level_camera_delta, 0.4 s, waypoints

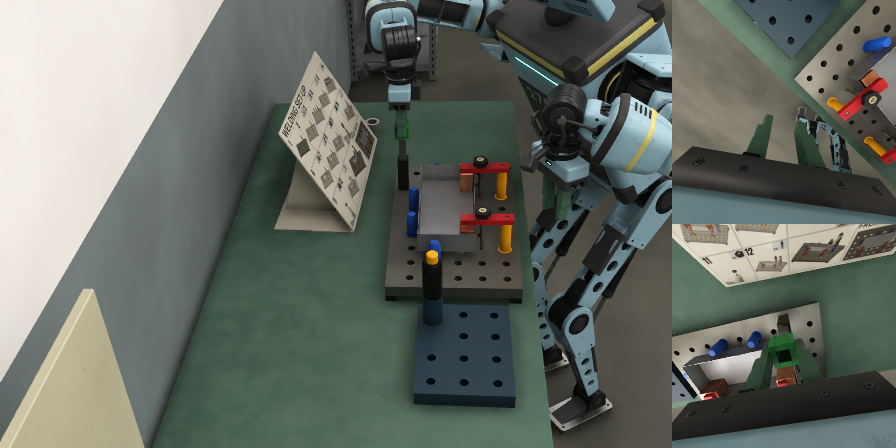R 80 957 1679, 0 100 0, 11 0 99, 31. L 344 928 1288, 0 100 0, -39 0 92, 31. Base. Camera 1165, -4 59 81, 100 7 0

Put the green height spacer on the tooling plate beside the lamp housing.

R499504502500500500491 L499500500501500500500 B500500500
